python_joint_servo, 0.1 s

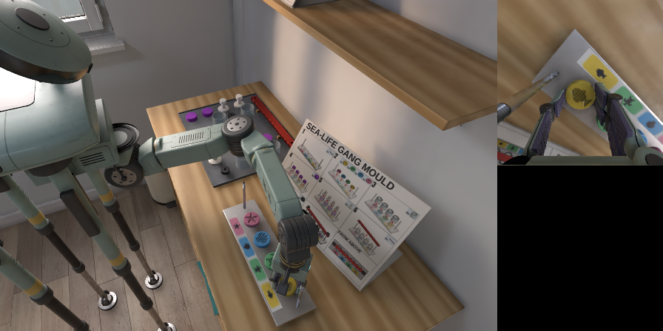R joints 13 103 89 86 77 92 37, 537 -473 43, 0 0 -100, -69 73 0, 49. Torso joints 616. Base. Camera 308 -755 853, 27 64 -72, 92 -40 -1
arm.servo_j([0.224, 1.802, 1.549, 1.497, 1.340, 1.605, 0.654])
arm.gripper.move(0.049)
torso.move(0.616)
base.move(0.000, 0.000, 0.000)

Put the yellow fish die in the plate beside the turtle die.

arm.servo_j([0.224, 1.801, 1.550, 1.497, 1.340, 1.604, 0.655])
arm.gripper.move(0.063)
